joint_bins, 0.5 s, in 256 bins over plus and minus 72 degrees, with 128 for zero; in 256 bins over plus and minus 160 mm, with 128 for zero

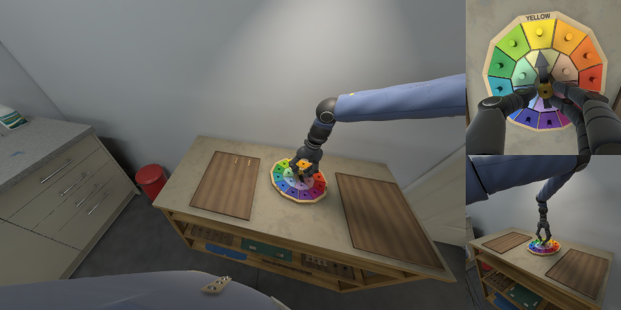R joints 109 27 -125 106 -60 9 -114, 741 -124 78, 0 0 -100, 18 -98 0, 26, tips 0 -24 176, 15 26 178, -15 23 178. Torso joints 714. Base. Camera 134 24 712, 66 25 -70, 35 -94 0

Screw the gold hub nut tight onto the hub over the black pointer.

124 130 135 127 122 126 189 37 128 127 128 128 128 128 128 123 128 127 128 128 128
